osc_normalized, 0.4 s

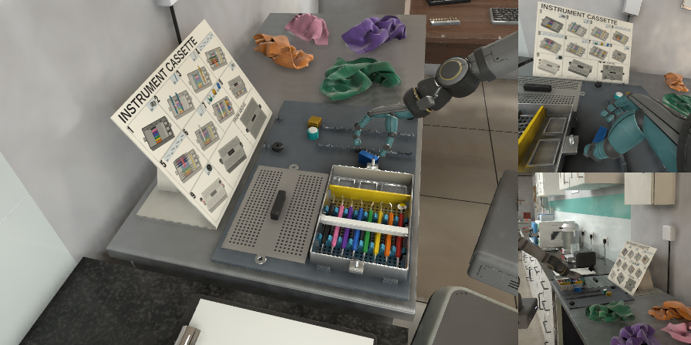R 433 97 63, 11 55 -83, 98 -20 0, 52, tips 13 7 105, 18 71 106, 3 71 105. Base. Camera 189 779 642, 48 -57 -67, -82 -56 -11

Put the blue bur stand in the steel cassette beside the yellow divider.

[-0.003, -0.002, -0.013, 0.008, 0.000, 0.003, -0.29, 0.000, 0.000, 0.000, 0.000, 0.000, 0.000, 0.000, 0.000, 0.000, 0.000, 0.000, 0.000]
